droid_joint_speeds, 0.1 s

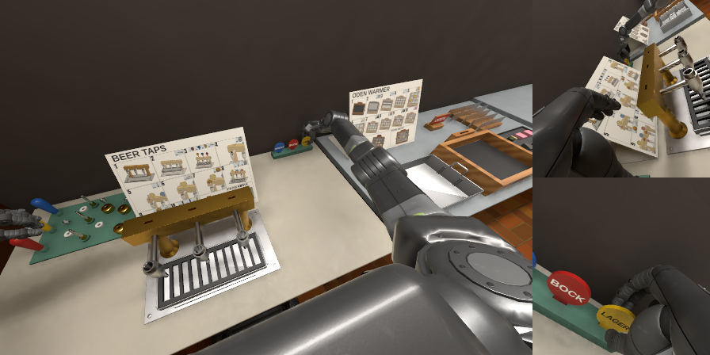R joints 61 35 -38 30 65 -41 -21, 678 -469 66, 12 1 -99, 99 0 12, 26, tips 15 26 124, 24 67 125, 6 67 126, -10 40 66, -21 39 60. L joints 72 97 -73 99 147 -70 -79, 345 398 274, 12 -32 -94, -32 88 -34, 96, tips 15 12 123, 21 -106 124, 4 -106 125, -13 -107 122, -28 -104 102. Torso joints 319. Base. Head -20 49. Camera 76 -26 627, 60 -23 -77, -34 -94 1

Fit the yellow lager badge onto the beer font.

[0.00, -0.02, 0.00, -0.03, 0.01, 0.02, -0.02, 0.73, 0.000, 0.000, 0.000, 0.000, 0.000, 0.000, 0.000, 0.000, 0.000, 0.000, 0.000, 0.000, 0.000, 0.000, 0.000, 0.00, 0.00, 0.00, 0.00, 0.00, 0.00, 0.00, 0.00, 0.000, 0.000, 0.000, 0.000, 0.000, 0.000, 0.000, 0.000, 0.000, 0.000, 0.000, 0.000, 0.000, 0.000, 0.000, 0.000, 0.000, 0.000, 0.00, 0.00, 0.00]
